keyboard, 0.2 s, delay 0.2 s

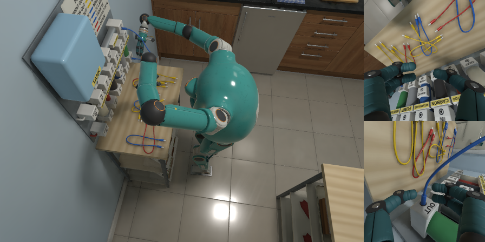R -280 1127 1115, -18 60 -78, 3 -79 -61, 26, tips 0 -22 130, 12 21 130, -12 21 131. L -188 977 757, -19 97 18, -69 0 -72, 30, tips 0 25 129, 12 -23 130, -12 -23 131. Base. Camera 2109, 0 88 48, 100 0 0

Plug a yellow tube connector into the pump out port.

R> d30 r2 w11 i3 e5 l2 x1 index 0 -1 0
